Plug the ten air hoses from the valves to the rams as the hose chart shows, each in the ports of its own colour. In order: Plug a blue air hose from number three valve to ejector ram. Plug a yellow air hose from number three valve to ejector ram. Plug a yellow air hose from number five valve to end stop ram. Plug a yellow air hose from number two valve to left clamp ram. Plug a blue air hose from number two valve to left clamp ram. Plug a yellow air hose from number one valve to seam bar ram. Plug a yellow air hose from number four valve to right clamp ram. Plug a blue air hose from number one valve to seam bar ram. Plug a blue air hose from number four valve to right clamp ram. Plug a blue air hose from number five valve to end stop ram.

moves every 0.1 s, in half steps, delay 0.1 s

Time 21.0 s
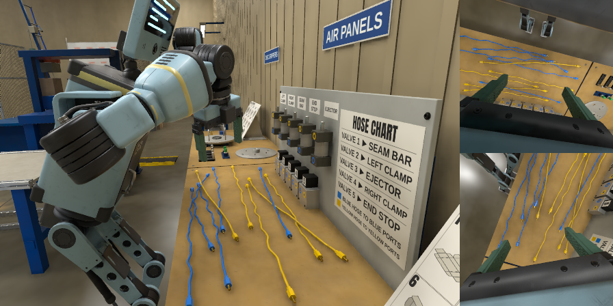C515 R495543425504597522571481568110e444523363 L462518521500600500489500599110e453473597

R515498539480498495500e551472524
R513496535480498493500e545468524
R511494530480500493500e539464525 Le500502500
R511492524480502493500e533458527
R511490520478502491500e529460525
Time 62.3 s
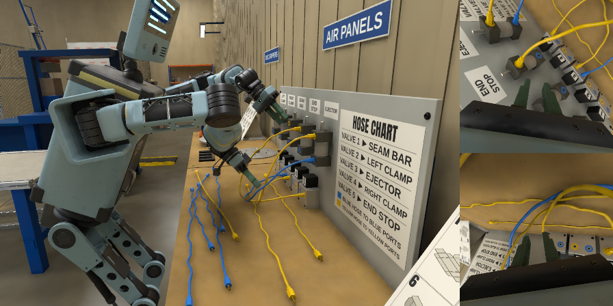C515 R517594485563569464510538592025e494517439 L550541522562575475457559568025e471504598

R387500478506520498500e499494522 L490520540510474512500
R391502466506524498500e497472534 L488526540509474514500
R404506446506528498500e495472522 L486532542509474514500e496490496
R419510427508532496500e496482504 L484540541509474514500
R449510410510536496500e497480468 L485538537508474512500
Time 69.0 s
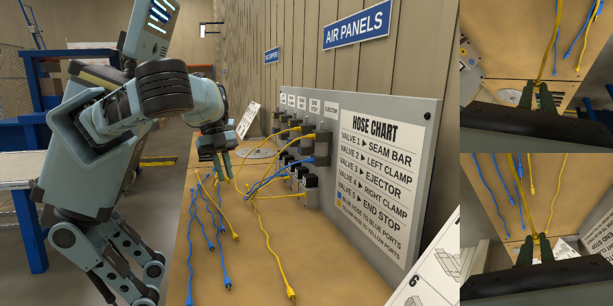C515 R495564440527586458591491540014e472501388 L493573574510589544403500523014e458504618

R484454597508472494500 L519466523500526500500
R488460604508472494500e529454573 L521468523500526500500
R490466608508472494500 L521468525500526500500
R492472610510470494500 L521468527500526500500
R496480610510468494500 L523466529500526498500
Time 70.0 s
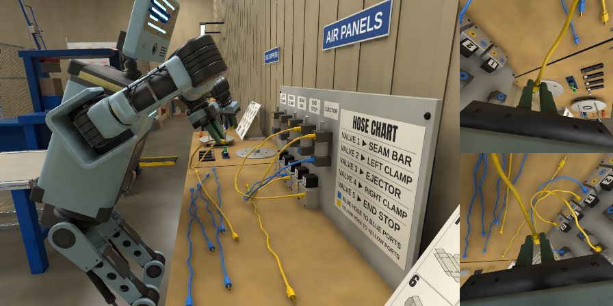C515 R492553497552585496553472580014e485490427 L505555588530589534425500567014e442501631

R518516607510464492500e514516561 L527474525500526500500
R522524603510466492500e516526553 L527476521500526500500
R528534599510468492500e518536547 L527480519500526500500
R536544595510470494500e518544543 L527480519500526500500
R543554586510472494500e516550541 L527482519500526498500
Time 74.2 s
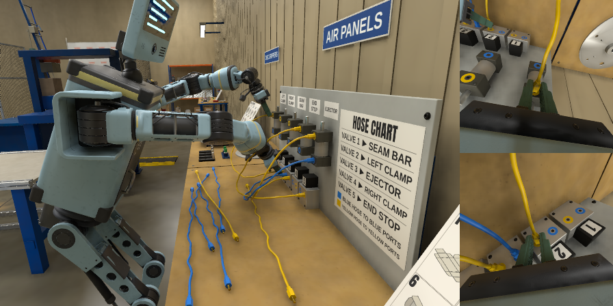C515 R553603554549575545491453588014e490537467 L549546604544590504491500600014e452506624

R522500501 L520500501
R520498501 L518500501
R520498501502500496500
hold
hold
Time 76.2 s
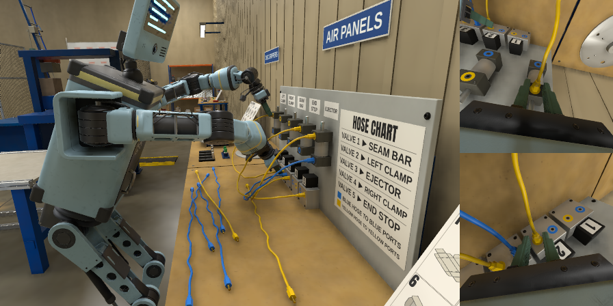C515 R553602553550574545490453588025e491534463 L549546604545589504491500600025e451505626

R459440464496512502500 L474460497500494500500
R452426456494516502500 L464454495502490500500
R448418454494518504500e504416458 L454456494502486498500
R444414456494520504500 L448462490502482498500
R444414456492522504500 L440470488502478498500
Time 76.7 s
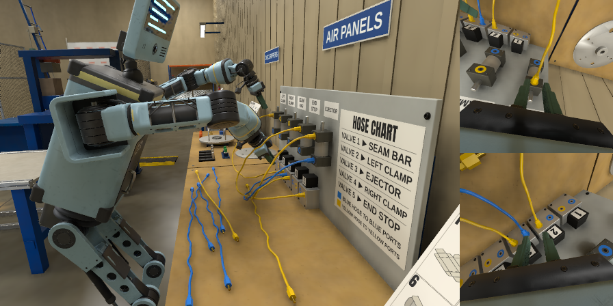C515 R542583542554576535503457590025e493514451 L540535603546588509482499598025e444499628

R446416456492522506500 L439478482502478498500
R446418456492522506500 L437494476502478500500
R446418456492522504500 L437508468504476500500
R446422448492524504500 L439518466504476498500e486486503
R446428436492526506500 L441524466502478498500
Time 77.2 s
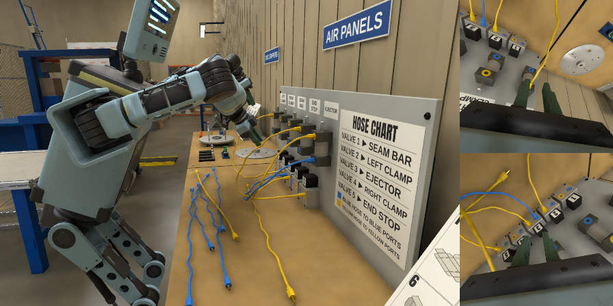C515 R527561530557580519522463590025e489496444 L523532596544587522461497592025e438496631

R451432424490528506500 L445528464502478498500
R455442414488530508500 L449532462502478500500
R460454402488532508500e474454455 L453532462502480500500
R466468393488534506500e474462449 L453536462502480498500
R472482387488536506500e476472443 L451540462502480498500
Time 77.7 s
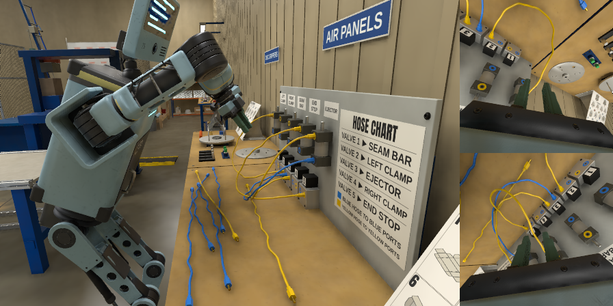C515 R515545507556583496548472583025e482483432 L509540586541586532444496583025e440495629

R478494385488534508500 L453542464502480500500
R486504383488534508500 L455540464502480500500
R492512384490534506500 L455542462502480498500e531490471
R494516384490532506500 L455540460502480498500e533488465
R494518386488532506500 L455538460502480498500
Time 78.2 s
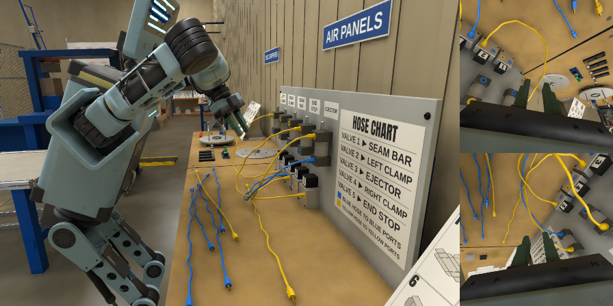C515 R511545476547584472572482567025e478482415 L496551576536584541429495570025e448493622

R494522388488532506500e482512441 L455540460502480500500
R494522392490530506500e480512443 L459540462502480500500
R488528391492528506500e478520437 L459542462502478498500
R482532391492526506500e476526437 L461542463502478498500
R478536393492524504500e472528437 L461544461502478498500e544506440
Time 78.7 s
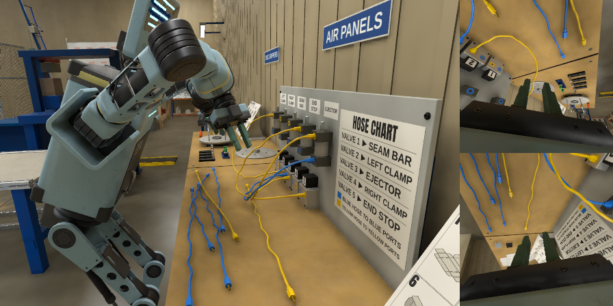C515 R508552446532582453589491546025e472487398 L485562565528582549417495555025e460493609

R474542397492522504500e470532437 L459546460502478498500e539492427
R470548403492520504500 L459546462502478498500e537496425
R464550407494518502500 L463546463502476498500
R459554414496514502500e461564430 L465550463502476498500
R459558418496512502500e458572434 L465550463502476498500
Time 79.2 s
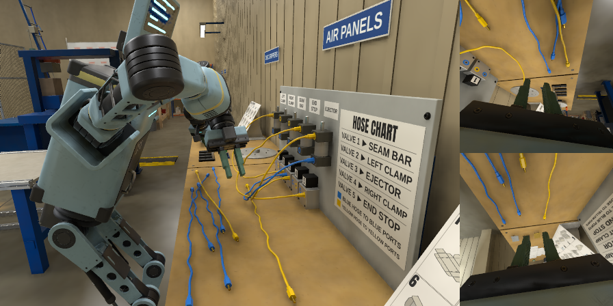C515 R500564419520580443596496528025e463499379 L475575555518580556407496536025e471496590

R459566422496510502500e452568438 L463550463502476498500
R457568424496508502500e444574442 L463552463502476498500
R455570426496508502500e436574444 L463552463504476498500
R457568424498508500500e426574449 L465550463504476498500
R455568424498508500500 L467548465502474498500
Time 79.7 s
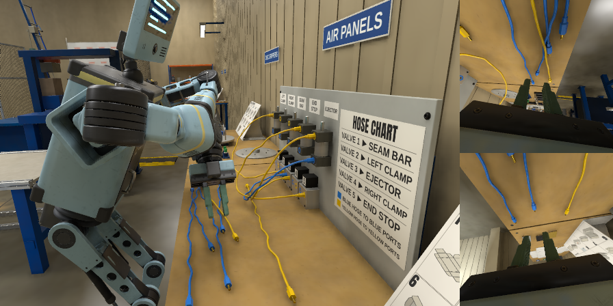C515 R489582398514578439598498520025e446519364 L465589545507578562401497514025e479508573

R453566424498508502500e409568463 L467548467502476498500e511528478
R455560426496506502500e411552473 L469546467502478498500e508542456
R451568418496508502500 L471544467502480498500
R459560432496506502500 L475536471502482498500
R474540457498504500500 L483524481502486498500
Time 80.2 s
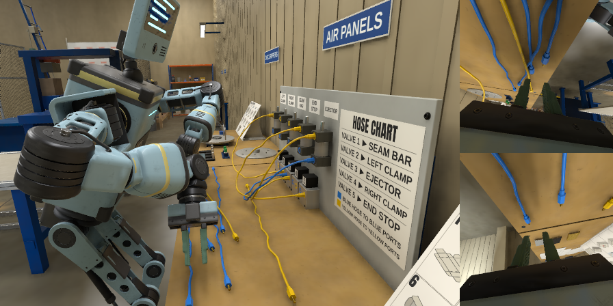C515 R477599378509577437599500513025e425530357 L457601536495577564400499493025e481519562

R487522477 L492514492
R496508494 L498504498
hold
hold
R502520500 L505520468498500500486
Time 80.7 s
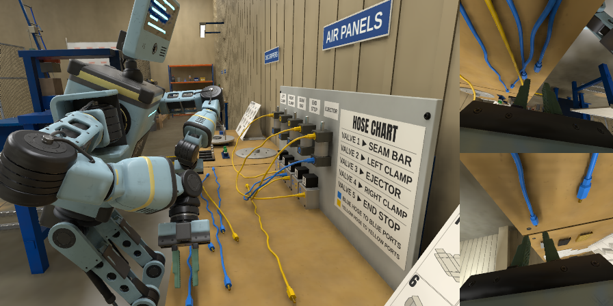C515 R475603374508576436599500512025e422531357 L455604534492576564401500488025e481521561

R504540502 L508538440
R506546500 L508542454
R504538500 L505536484500502498500
R500524504 L502526500
R500514504 L500516500
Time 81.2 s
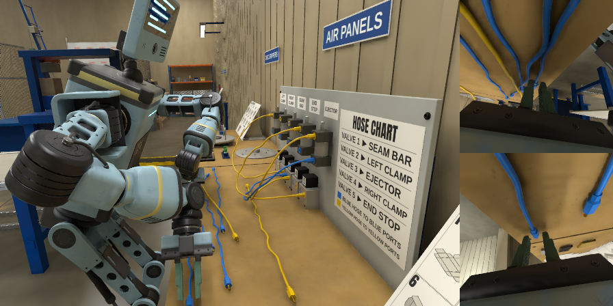C515 R475613374508576436599500512025e429531358 L456612525493577564401500489011e480529552

L500508498
R500502498 L500502498500500500514
L500500500
hold
hold
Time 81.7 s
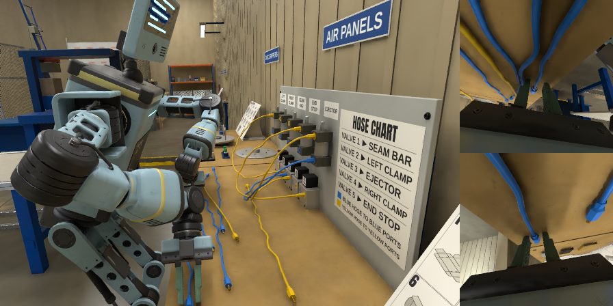C515 R475614375508577436599500512025e430532358 L457614525493577564401500489025e480530552

L500500504
L499500516
L499498530
L499498538
L497500536
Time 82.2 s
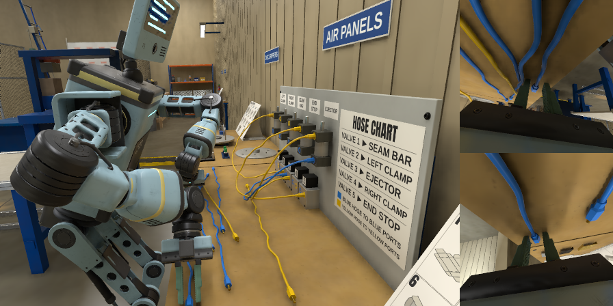C515 R475614374508577436599500512025e430532358 L456614531493577564401500489025e481529556

L497500522
hold
hold
R500500500500500500475 L500500498500500500475
L500500500
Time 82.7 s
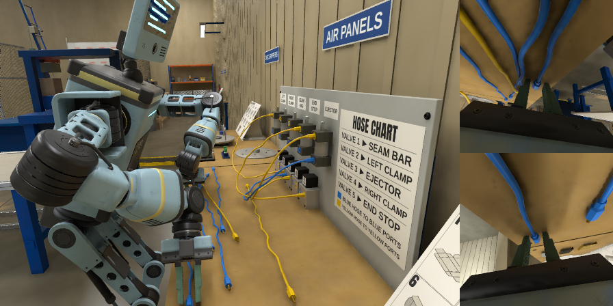C515 R475614374508577436599500512020e430532358 L456614533493577564401500489017e481528558

hold
hold
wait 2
R504466512502496498500 L502480496498502500500
R507434528504494498500 L506456492498506498500
R518420549502494498500 L510440500496508496500
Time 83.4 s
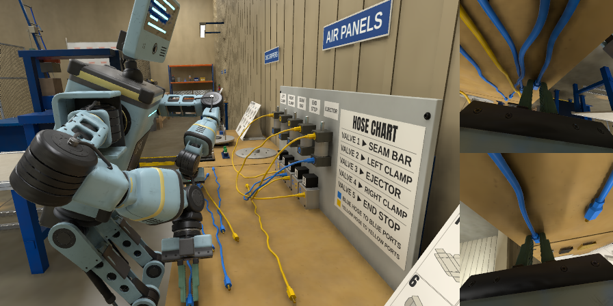C515 R476609376510577437599499514014e427531358 L456611533494577563400501490014e481525559

R530422561500496498500 L514436513496510496500
R539424570 L519436527496510496500e495438536
R543426570 L523440535498510496500
R541428570 L523440537498508496500
R539430570 L523440539498508496500
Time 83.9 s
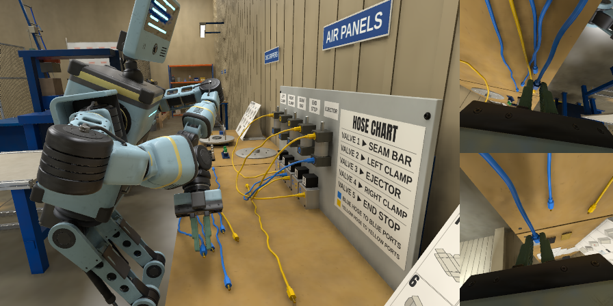C515 R485588393512578438599498516014e444527363 L461594539503579561400505499014e479509570

R541432572 L523440539498508496500
R541430572e582444551 L523440537498510496500
R541432570e574430555 L523440535496510496500
R541432570 L523440537496508496500
R541434574e557424568 L521440539498508496500
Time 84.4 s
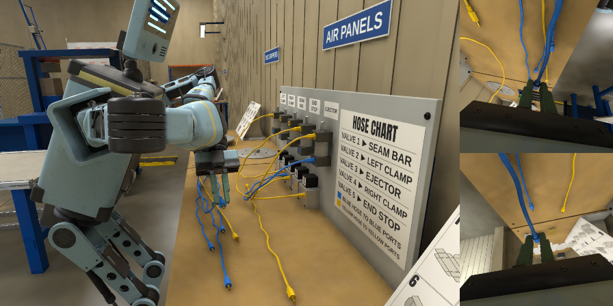C515 R496569412512577438599498516014e465513377 L467577549511581557401509507014e472496586

R541430574502498500500e545406578 L521440537498510496500
R539426574e531402579 L523442539496510496500
R537428571e523414579 L522444541496510496500
R537430573e521432577 L524446545496510494500
R537432575502496500500e515438579 L526450547496512494500
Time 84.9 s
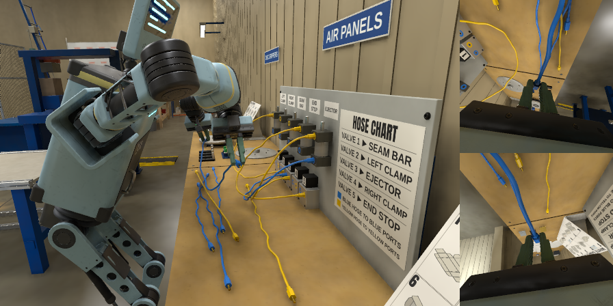C515 R506550432512578438599498517014e474490398 L473562559520582553402513516014e460487604

R539438582502492498500e513448579 L526454547496514494500
R539444588504490496500e515462579 L526454549496514494500
R534456593506486494500e515476573 L528456553494514494500
R528466599508480492500e513482569 L530458557494516492500
R522482605510474490500 L528462559494518492500
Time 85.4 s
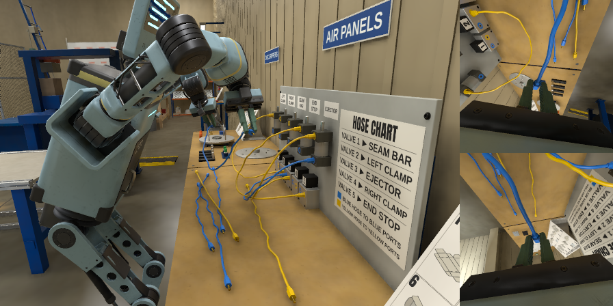C515 R516536456520580443597494526014e477480418 L480549573531583546406519528014e443488623

R516492609512472490500 L528466559494518492500
R510504606512470490500 L528476561492518490500
R506512602512466488500 L528484561492520490500e430564563
R502520598514466489500 L528488561492522490500
R500524594514466489500 L530492557492522490500
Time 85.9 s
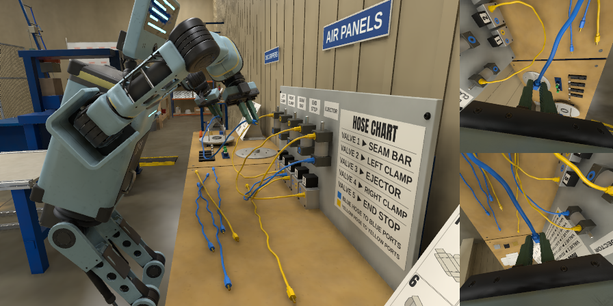C515 R519535485541582460584482550014e481481433 L488542590545583533414529543014e424502640

R501524592514466489500 L532494549492522490500e443560534
R500524594514466489500 L532498541492522490500
R500524594514466489500 L535504537492522490500
R498522594514466489500 L535508535492522490500
R498520594514466489500 L533510531492522490500
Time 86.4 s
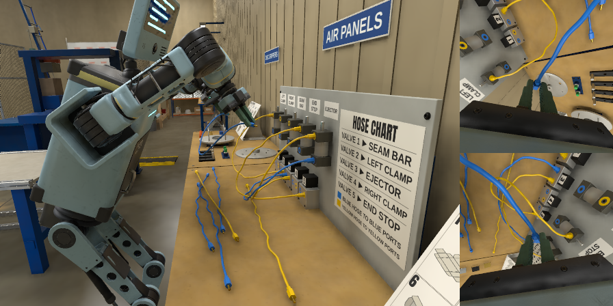C515 R519542510558580487562466570014e484485443 L497542602558580517428540556014e410515647

R498520594514466489500 L533512527490522490500
R498522596514466489500 L535516525490524490500
R498520596514468489500 L535518523490524490500
R496520594514466491500 L535520519492522490500
R496520594514466489500 L535520515492522488500
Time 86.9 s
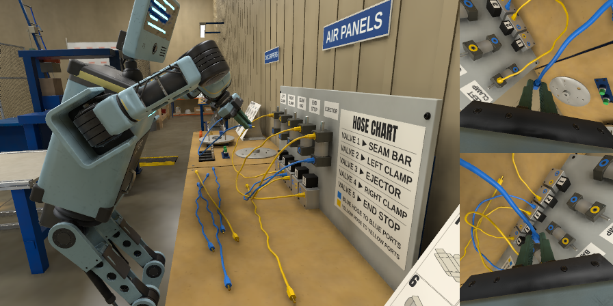C515 R518548536566573516535451580014e486492453 L506546609567574497446551566014e403521648

R496522594514466489500 L536522513492522490500
R496526594514466489500 L536522511490522490500
R500538594514468489500 L536522511490522490500
R507552590512468488500e506554544 L536522513492522490500
R517570573510474492500e507560536 L535522515492522490500e506504500
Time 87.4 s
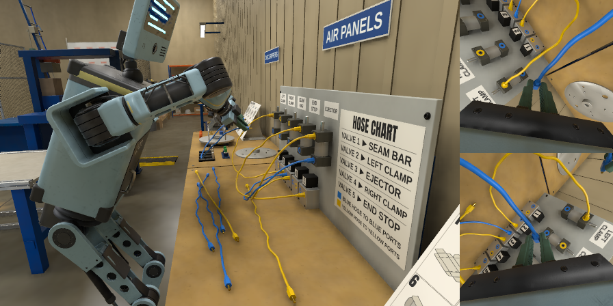C515 R517556562563563545504439579014e488503464 L516552613571567477466561571014e404523648

R528586549508482494500 L535520515490522490500e518500499
R537596525 L538520513490522490500e526498497
R546600510 L540522508492522490500
R554598502 L544526498494520490500
R560592498500500500500 L549530486494516492500
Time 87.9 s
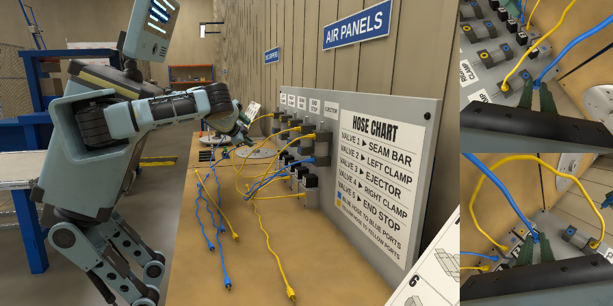C515 R525579572560558555493436576014e489522470 L526558616570557457487569571014e412523647

R567584487 L547530468496510496500
R565576474 L540526453
R549560464 L526516457
R527544463 L513508470
R513528472 L507504476
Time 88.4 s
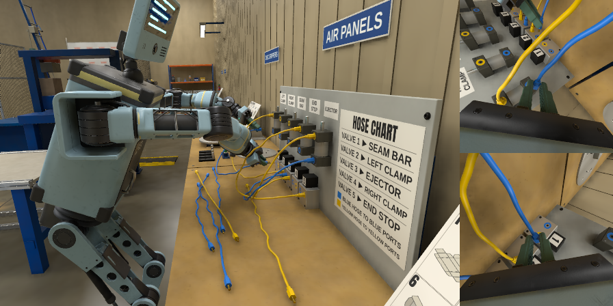C515 R540599567560558555493436576014e489536468 L536564607569554452493571570014e423524644

R509518482 L507506480
R506512488 L507506482
R504510490 L504506488
R502506494 L502502494
R500502498
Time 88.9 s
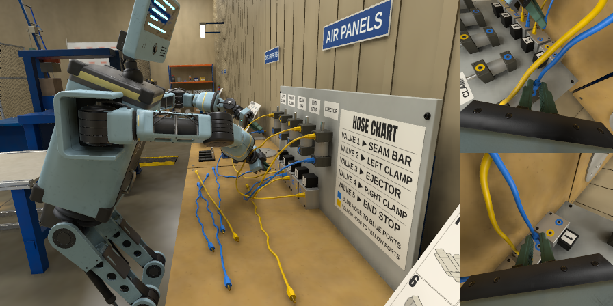C515 R542603563560558555493436576014e490538466 L538566603569554452493571570014e425524644

hold
hold
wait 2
R512500500 L512500500
R524498501500498498500 L524500501500502498500e524496491
R528500501 L532500501
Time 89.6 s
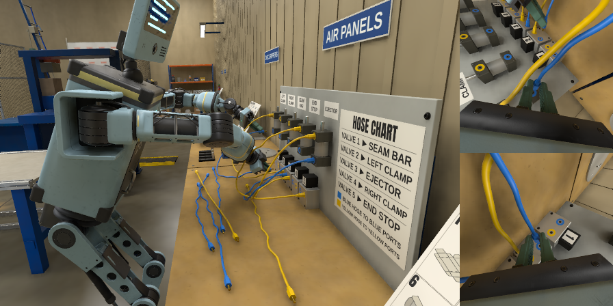C515 R543603563560558555493436576014e490538467 L540566603569554452493571570014e428524643

R530500501500498500500 L532498503
R524500503 L524500501
R520498503 L518500503
R516498501 L516498503
R514498501 L516500501e512512494
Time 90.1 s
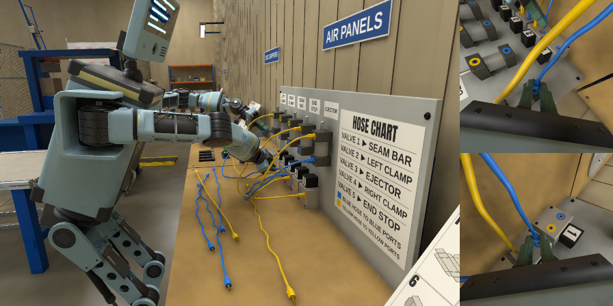C515 R550603564559558556491436576014e488538470 L546566604569554451494571570014e433524640

R508498502
hold
hold
R512500500 L510500500
R518500501 L518498501
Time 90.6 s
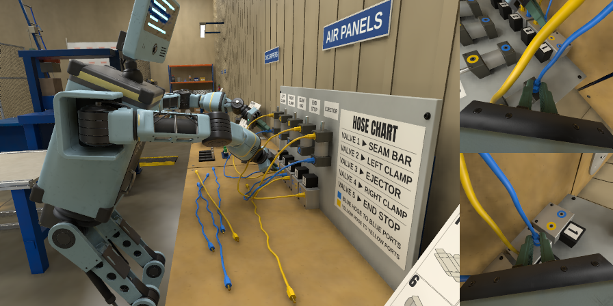C515 R551603564559559556492436576014e488538471 L548565604569554451494571570014e435526640

R520500503 L520500501
R520500503 L522500501
R522500503e494512508 L524500501e514512493
R522500501 L522500501e508514494
R518500501 L520500503500498496500
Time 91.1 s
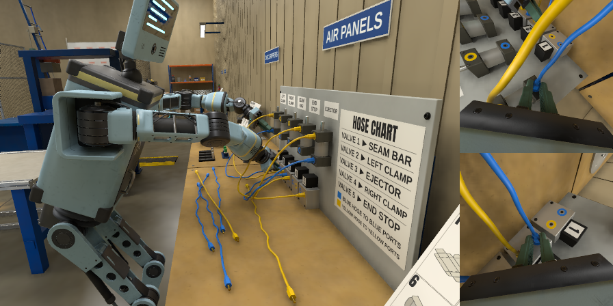C515 R554603564558559556492436576014e487540473 L550565604567555451494571570014e437527638

hold
hold
R508500498 L508500500
R500500498 L498500500
R498500498 L496500500
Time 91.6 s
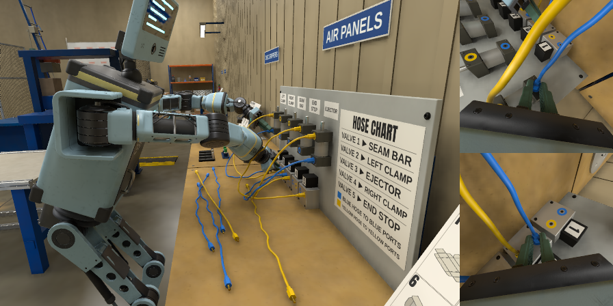C515 R554603564559559556491436576014e488540471 L550566604568554451494571570014e436528639

hold
hold
R502500498500500498514 L500500500500500500515
R502500498500500498511 L502500500500500500511
R500500496 L500498502
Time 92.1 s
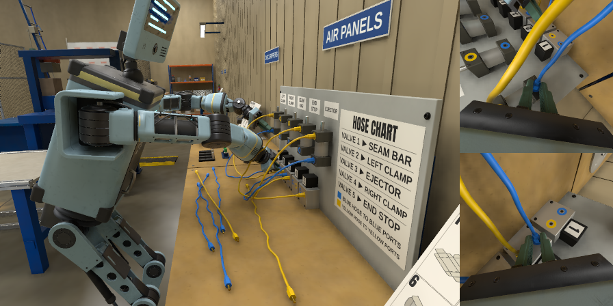C515 R554603565559558556490435576028e488540471 L550566604569554451495571570026e436528639

R496498494500502502500 L496496504
R480484495498506502500 L488490508
R462472503496508502500 L479482513502496502500
R449462538498506502500 L469474521502494504500
R443460566 L461468525502492504500
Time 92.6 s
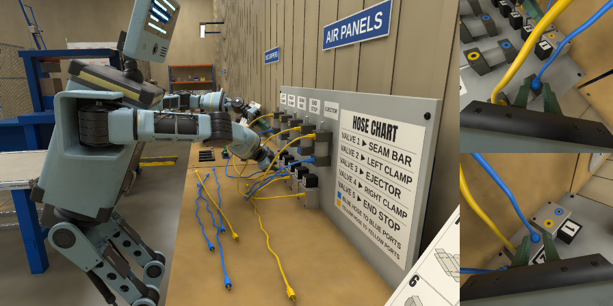C515 R548599564561559553495437577025e489536471 L546563606569555453493570571025e431526642

R434448560 L453464520502490506500
R425434533e500444510 L450456512504488508500
R424422509 L450452502504486508500
R428418495 L452452498504484510500
R440410490498502502500 L452454496504484510500
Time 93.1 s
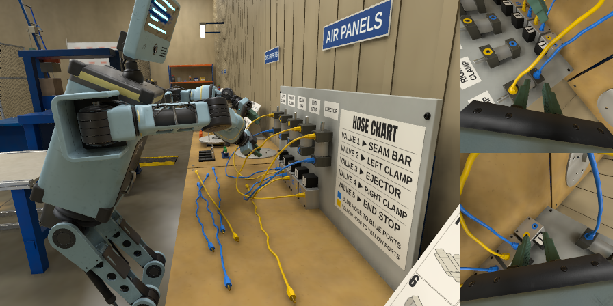C515 R529582574561559552495437577025e488522473 L534552610570560462480568571025e418521646

R447408484496506502500 L452450494504484510500
R450422456494516506500 L450450494506484510500
R453442428492526510500 L450454492506484510500e476484501
R455456410488532512500 L450462486506482512500
R456462404486534511500 L453468478506480512500
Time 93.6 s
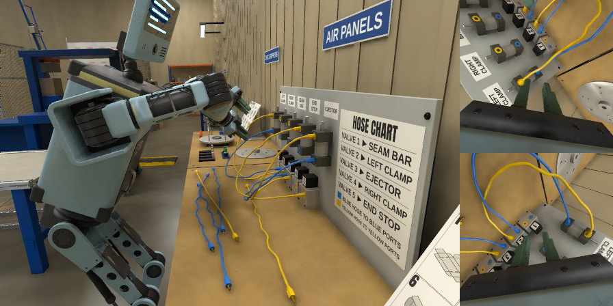C515 R515561563565565541509441580025e488504466 L520539608569568476463562569025e411517647

R458464400485534513500 L455480468506480512500
R458462398485536513500e491450466 L461488461506480512500
R460466394485536513500e489452466 L468500453506478512500
R464472391486536511500e492458458 L474508447506478512500
R470480385486536511500 L478518443506480512500
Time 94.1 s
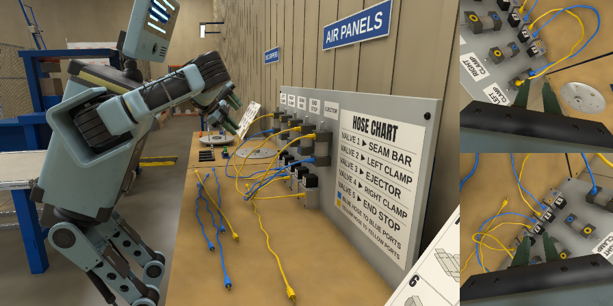C515 R504552535565575511540454579025e486492455 L509535598564576493443553563025e415512645

R474486381485536513500 L482522439504480512500
R483496379485534513500 L486528439504480512500e557466474
R489506377488534512500 L490530440506482512500e561460468
R495514380488532512500 L492532440506484510500
R500518382488530512500 L492534440504484510500
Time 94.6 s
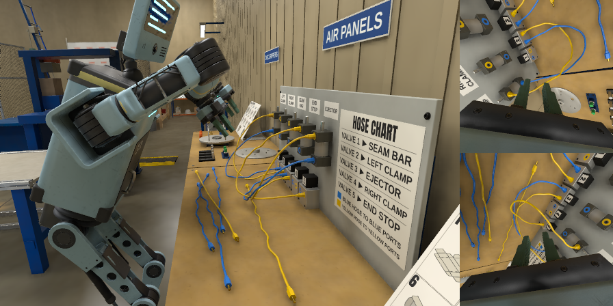C515 R498550504557581483567467567025e486489438 L505542582556583508428543554025e431503638

R506526386488528512500e497506428 L494538440504484510500
R508528386490526510500e487496427 L496538440504484510500
R510530388490526508500e483492429 L496536440504484510500
R510532388490526508500e485504427 L496534438504484510500
R510534390492524510500e485518425 L496536440504484510500
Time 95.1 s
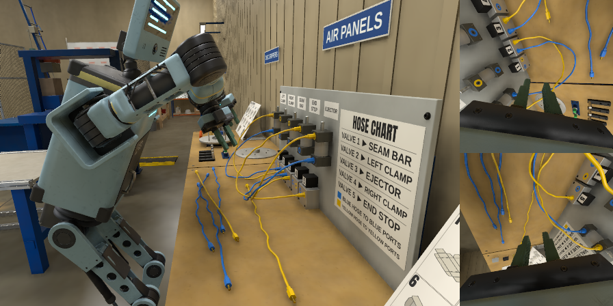C515 R500557473543582462584480551025e483489418 L504552565546587519417535543025e450498623

R512536390492522510500e485528423 L496536442504484508500
R516536393492522508500e481526425 L496538444504484508500
R520536395492520506500 L498542446506484510500
R524540395492518506500 L500548450506482512500
R528542397492516506500 L502550454504482510500
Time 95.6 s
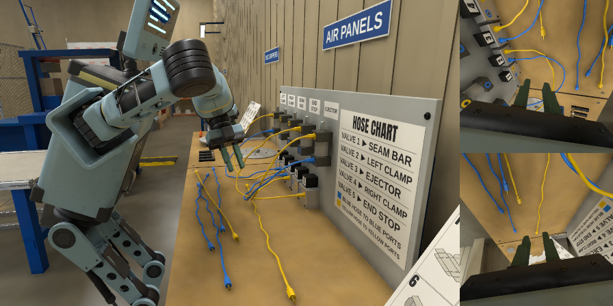C515 R505567444528581449593489534025e478497398 L503563550534590529408525531025e465498605

R530546399494514504500 L506554458504482510500
R532546405496512504500 L509556462506480510500e539526433
R533550409496512504500 L511560468506480510500e534530437
R535552411496510502500 L515562475504482510500
R537554415496508502500 L517566483504482510500
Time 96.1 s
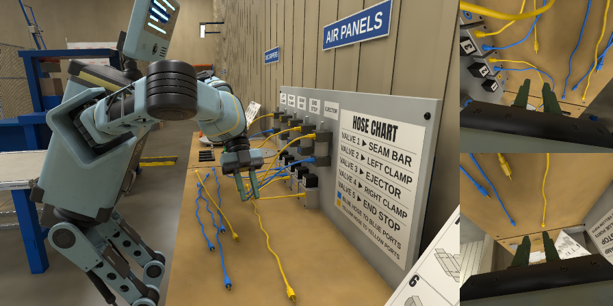C515 R514580417517580442597495522025e471507385 L506578540518591538402514514025e475507588

R537558415496508502500e487548471 L516568489504482510500
R537556413496508502500e485560471 L520564495504484510500e509530482
R535554411496508502500e485554475 L522562501504484510500e513544468
R535552411496508502500e487546481 L524558503506486508500
R533552417496508502500e496542492 L520558507504488508500
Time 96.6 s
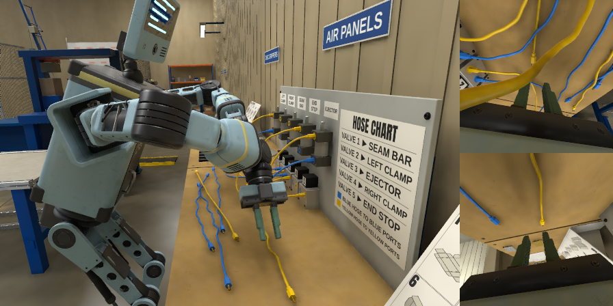C515 R524595393510578438599498514025e468521378 L511595538503590543400504498025e480520579

R529544429498506502500 L518544505502490506500
R524534445498504500500 L512532502502492504500
R515518469 L506516502
hold
hold
